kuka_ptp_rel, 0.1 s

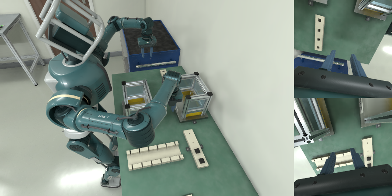R joints 109 28 -103 97 -74 84 -34, 457 -93 203, -1 0 -100, 99 17 -1, 42. L joints 113 74 -92 119 104 -105 -34, 360 331 262, 1 3 -100, -98 -18 -1, 43. Torso joints 435. Base. Camera 336 -628 857, 2 69 -73, 100 -2 0

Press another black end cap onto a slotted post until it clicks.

R: PTP_REL {A1 -1.59, A2 0.65, A3 -0.70, A4 -2.66, A5 -1.19, A6 -0.67, A7 -3.22}
